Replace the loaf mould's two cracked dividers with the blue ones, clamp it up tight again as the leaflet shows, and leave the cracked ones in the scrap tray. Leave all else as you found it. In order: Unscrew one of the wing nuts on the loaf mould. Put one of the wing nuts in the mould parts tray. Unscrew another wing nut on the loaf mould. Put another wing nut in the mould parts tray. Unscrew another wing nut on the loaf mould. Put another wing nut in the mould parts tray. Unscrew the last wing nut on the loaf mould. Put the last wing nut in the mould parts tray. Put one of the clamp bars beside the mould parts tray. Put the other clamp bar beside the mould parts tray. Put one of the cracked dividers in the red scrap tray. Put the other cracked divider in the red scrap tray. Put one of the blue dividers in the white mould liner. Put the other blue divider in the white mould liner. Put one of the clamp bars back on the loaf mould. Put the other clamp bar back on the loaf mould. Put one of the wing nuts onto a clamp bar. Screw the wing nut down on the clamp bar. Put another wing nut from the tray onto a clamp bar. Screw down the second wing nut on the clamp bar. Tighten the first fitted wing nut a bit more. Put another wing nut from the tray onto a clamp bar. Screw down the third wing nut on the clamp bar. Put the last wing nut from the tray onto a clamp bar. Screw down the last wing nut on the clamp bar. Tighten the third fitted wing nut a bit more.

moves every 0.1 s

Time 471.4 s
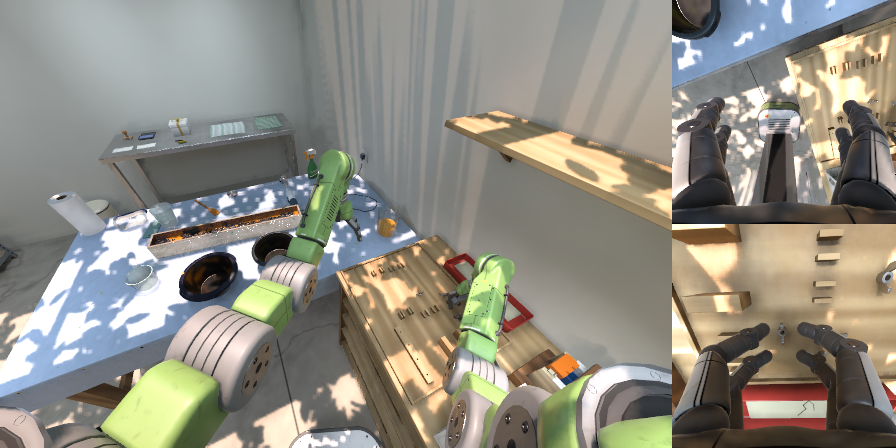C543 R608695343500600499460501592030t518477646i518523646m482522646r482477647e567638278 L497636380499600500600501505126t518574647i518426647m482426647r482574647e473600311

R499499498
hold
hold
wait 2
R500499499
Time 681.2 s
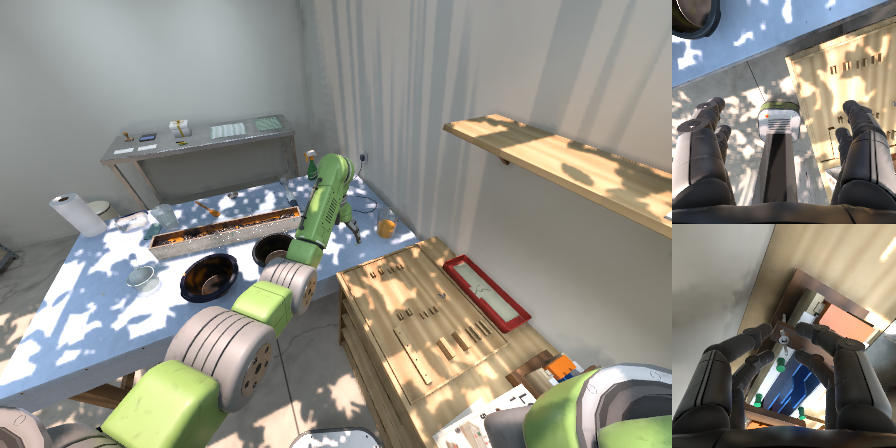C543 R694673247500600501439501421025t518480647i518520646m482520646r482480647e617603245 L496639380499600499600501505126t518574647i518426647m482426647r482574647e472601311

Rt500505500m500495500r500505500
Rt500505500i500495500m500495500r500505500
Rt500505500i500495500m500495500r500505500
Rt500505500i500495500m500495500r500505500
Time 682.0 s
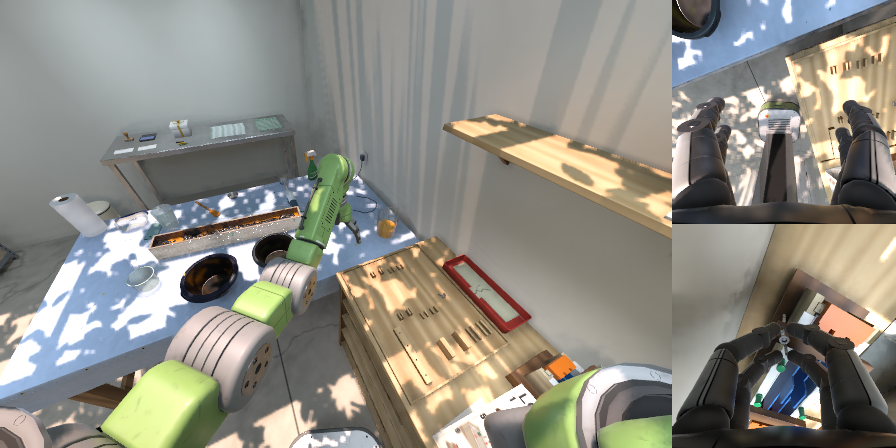C543 R694673247500600501439501421004t518490647i518510646m482510646r482492646e617603245 L496639380499600499600501505126t518574647i518426647m482426647r482574647e472601311

R498499499500514500500m500489495r500510495
R498498499500531499500t500508497
R499498499500546499500t500506498i500494498m500492497r500506498
R498498499500554500500t500505498i500496499m500494498r500504499
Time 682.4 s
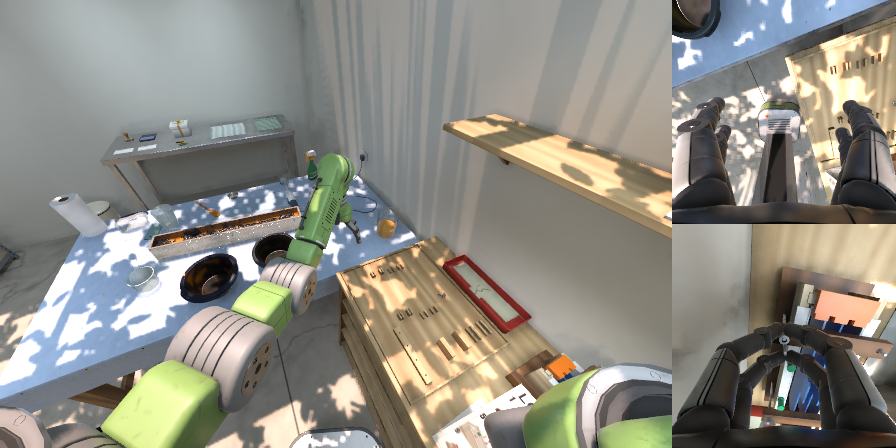C543 R694674247501600501413501450000t519492646i518507644m482508645r482495645e616605245 L496639380499600499600501505126t518574647i518426647m482426647r482574647e472601311

R498498499500557500500m500495498r500503499
R498499499500557500500t500503499i500498500m500497499r500502499
R498499499500558500500t500503499i501500500m500499500r500501500
R497499498500558500500t500502499i500501500m500499500r500501500
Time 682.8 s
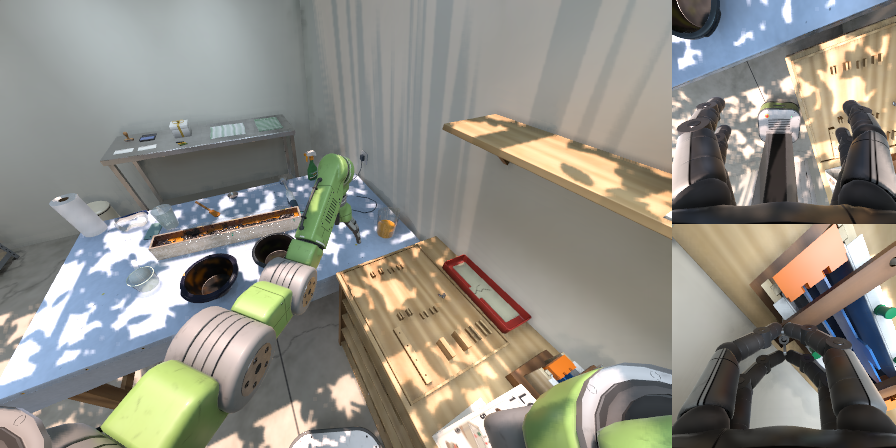C543 R694673247501600500405501530000t519491647i518507645m482508646r482494645e616607245 L496639380499600499600501505126t518574647i518426647m482426647r482574647e472601311

R497499498500557500500t500502499m500501500r500499500
R497499499501558500500t500502499i500501500
R497499499501558500500t500502499i500502501
R498499499500558500500t500502499
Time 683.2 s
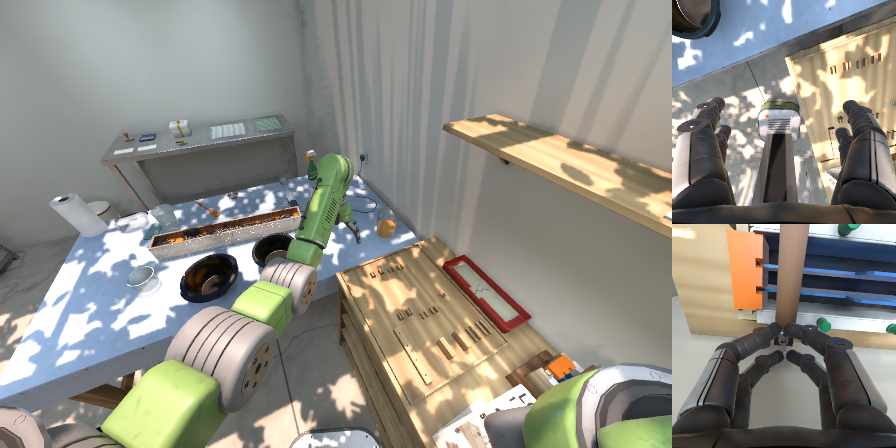C543 R694673247501600499459501591003t519490647i518508645m482510646r482492646e616609245 L496639380499600499600501505126t518574647i518426647m482426647r482574647e472601311

R498499499500558501500t500503499i500499500m500497499r500502499
R498499500501557500500t500504498i500498499m500495498r500503499
R498499500500553500500i500497499
R498499499500547500500
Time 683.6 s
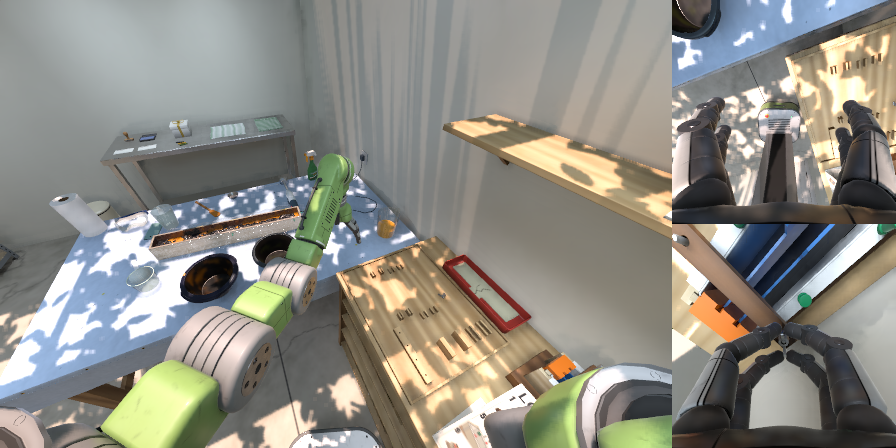C543 R694674247500600499537501593001t519491646i518508645m482509646r482493645e616610245 L496639380499600499600501505126t518574647i518426647m482426647r482574647e472601311

R499498499500531500500i500498499m500495498r500504498
Rt500504499i500497499m500494498r500505498
Rt500503499i500499499m500496498r500503499
hold
Rt500502499m500497499r500502499
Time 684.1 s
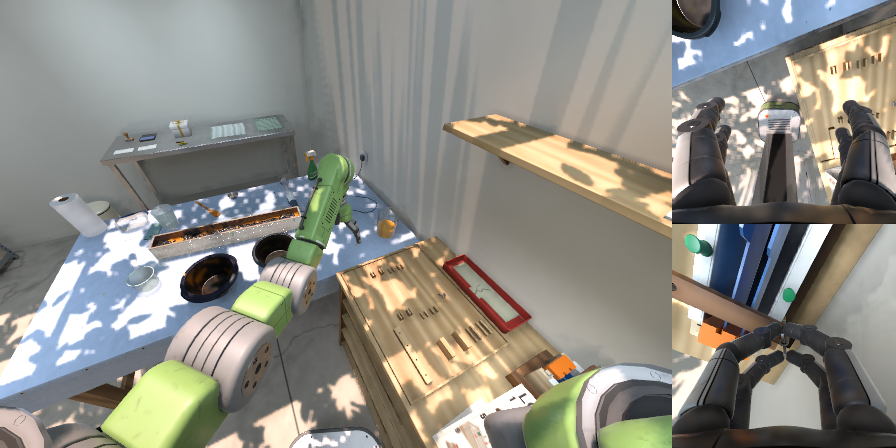C543 R694674247499600499561501579000t519491646i518507645m482509646r482493645e617610245 L496639380499600499600501505126t518574647i518426647m482426647r482574647e472601311

Rt500501500m500499500r500501500
Rt500499500i500500501m500501500r500500499
Rt500499500i500501500r500499500
R498499499t500498500i500502500m500502500r500498500
Rt500498500i500503500m500503500r500498500
R498499499t500495500i500505500m500505500r500495500
Rt500490499i500512501m500510500r500489500
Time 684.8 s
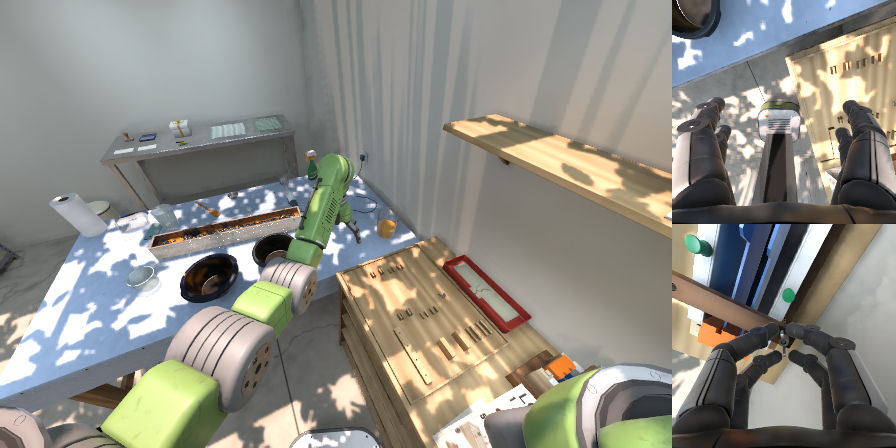C543 R694674247500600499561501579009t519486647i518511645m482514646r482489645e617610245 L496639380499600499600501505126t518574647i518426647m482426647r482574647e472601311

Rt500488500i500513502m500512501r500487501
Ri500511502r500489501
hold
Ri500503500m500502500
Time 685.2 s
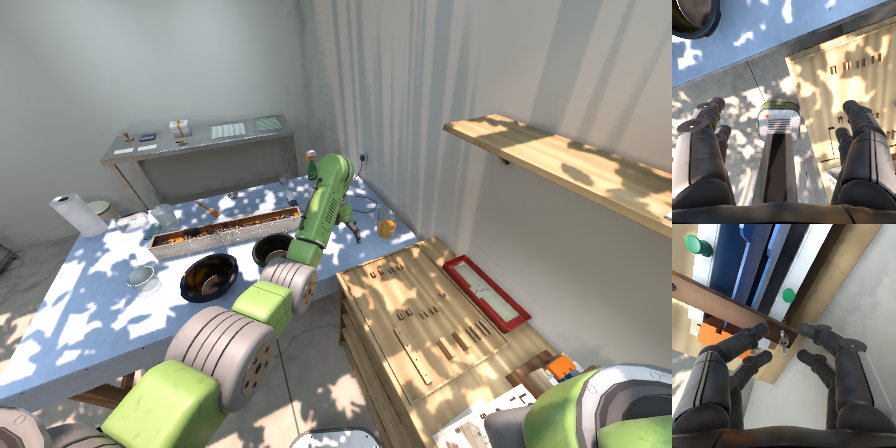C543 R694674247500600499561501579031t519476647i518523647m482524647r482477646e617610245 L496639380499600499600501505126t518574647i518426647m482426647r482574647e472601311

Ri500502500
R498499499500486500500r500499500
R498499499500468500500
R498499499500454500500
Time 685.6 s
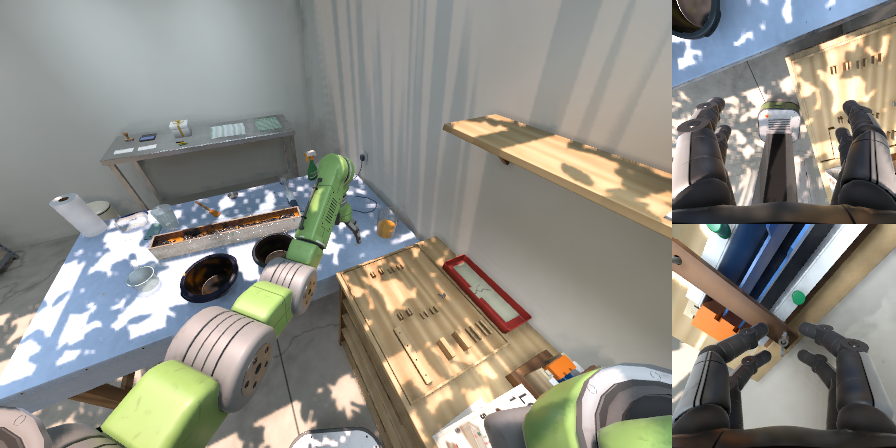C543 R694673247500600499535501594033t519476647i518524647m482524647r482476646e616610245 L496639380499600499600501505126t518574647i518426647m482426647r482574647e472601311

R498499499501447500500
R498499499501444500500
R499499498500443500500
R499499499500442500500
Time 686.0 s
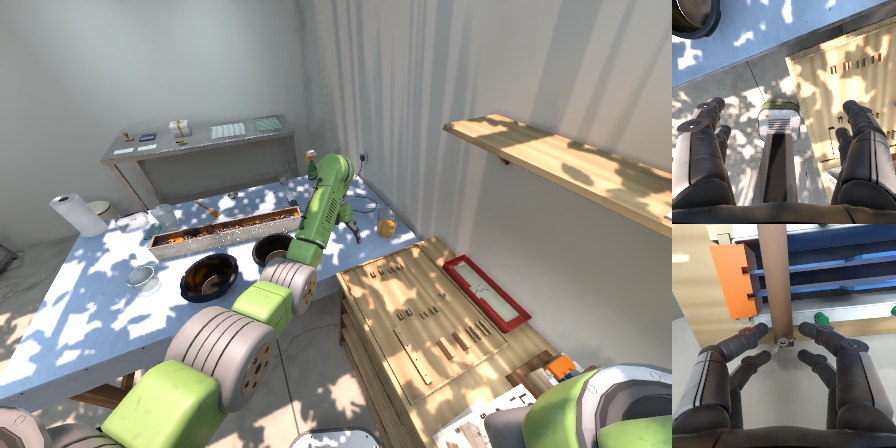C543 R694674247500600499456501590033t519476647i518524647m482524647r482476646e616609245 L496639380499600499600501505126t518574647i518426647m482426647r482574647e472601311

R499498499500442500500
R498498499500442499500
R498499499500443500500
R498499499500443500500
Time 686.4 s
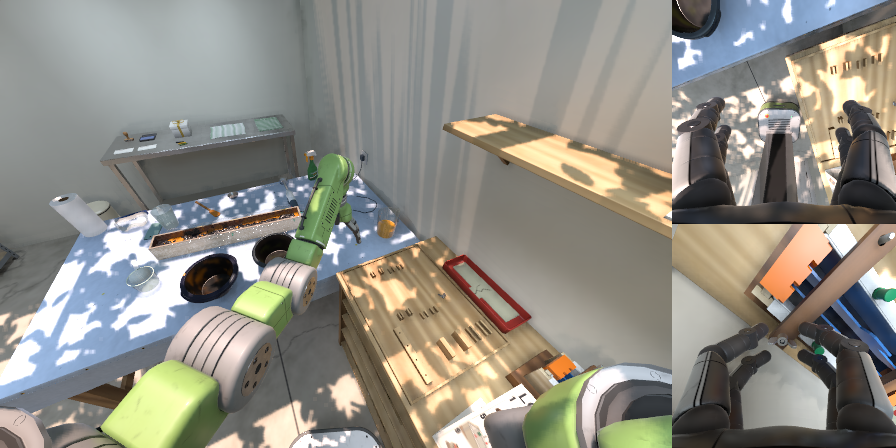C543 R694674247501600500404501528033t519476647i518524647m482524647r482476646e616608245 L496639380499600499600501505126t518574647i518426647m482426647r482574647e472601311

R499498499500442500500
R498499499500442500500
R498499499500443500500
R498499499501447500500
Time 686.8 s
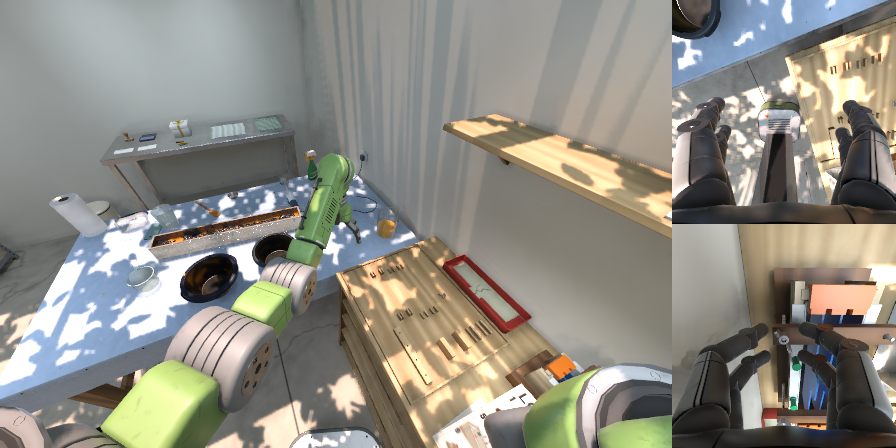C543 R694674247500600500415500448033t519476647i518524647m482524647r482476646e616605245 L496639380499600499600501505126t518574647i518426647m482426647r482574647e472601311

R498499499501453500500
R499498499500469499500e502492500
R498499499500487500500
hold
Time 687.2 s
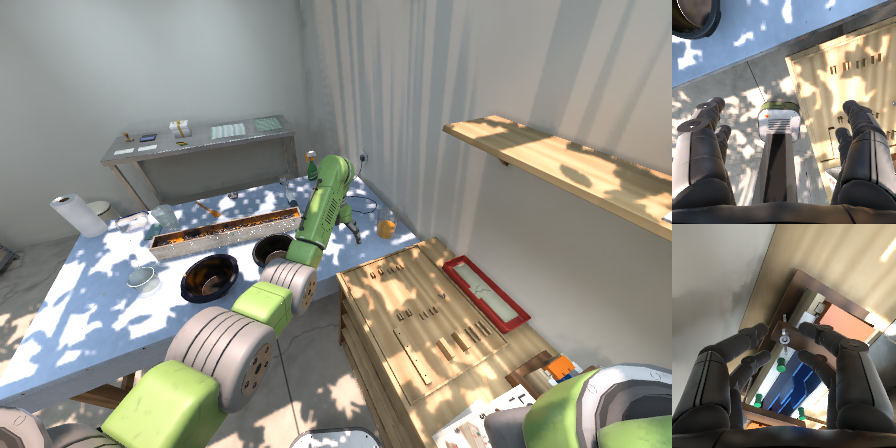C543 R694674248500600501439501421033t519476647i518524647m482524647r482476646e617604245 L496639380499600499600501505126t518574647i518426647m482426647r482574647e472602311

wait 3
R498499498
hold
hold
R499499499
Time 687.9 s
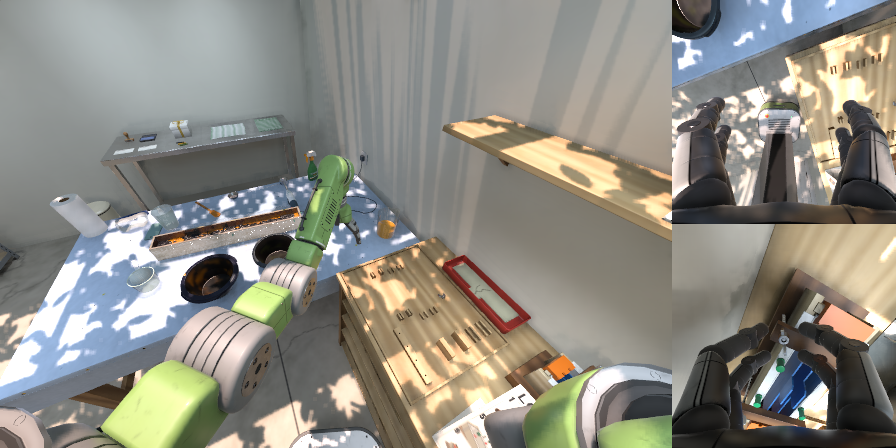C543 R694674247500600501439501421033t519476647i518524647m482524647r482476646e617604245 L496639380499600499600501505126t518574647i518426647m482426647r482574647e472602311

hold
hold
Rt500505500i500495500m500495500r500504500
R498499499
Rt500505500i500495500m500495500r500504500
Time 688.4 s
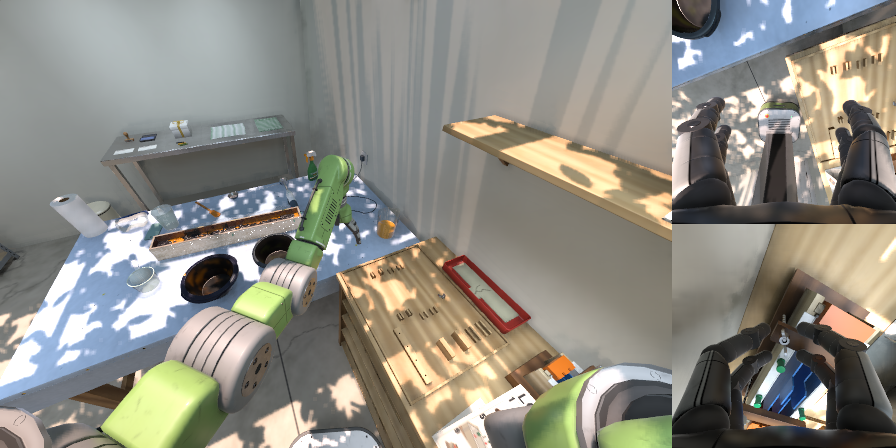C543 R694674247500600501439501421026t519479647i518521647m482521647r482478646e617603245 L496639380499600499600501505126t518574647i518426647m482426647r482574647e472602311

Rt500505500i500495500m500495500r500504500
Rt500505500i500495500m500495500r500504500
Rt500505500i500495500m500495500r500504500
Rt500505500i500495500m500495500r500504500
